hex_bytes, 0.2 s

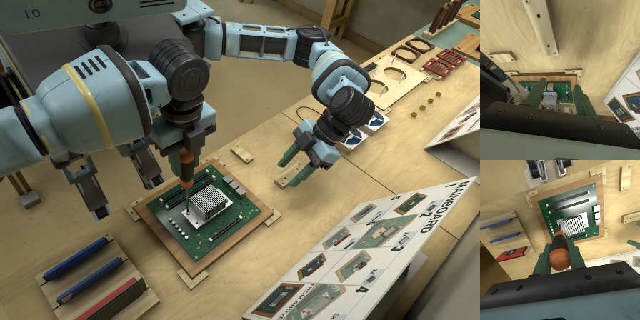R -64 507 429, 1 100 -2, 77 0 64, 29. L 168 627 524, -50 85 -19, 36 0 -93, 53. Base. Camera 721, 6 75 66, 100 -8 0

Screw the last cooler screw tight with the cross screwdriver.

7FF8088037E57FE318FFE80080080080080080085C800800800
